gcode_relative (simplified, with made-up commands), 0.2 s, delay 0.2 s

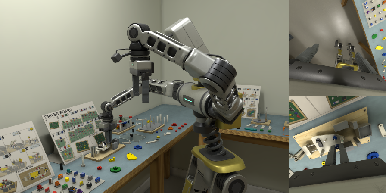R 427 -439 71, 0 1 -100, -80 -60 0, 12. L 402 236 462, 0 0 -100, 0 -100 0, 110. Base. Camera 631 1094 629, -27 -94 -19, -96 28 -2

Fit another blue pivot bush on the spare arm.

T1 G91 G1 X0.6 Y0.1 Z-3.9 A0.0 B0.0 C0.0 S0.0
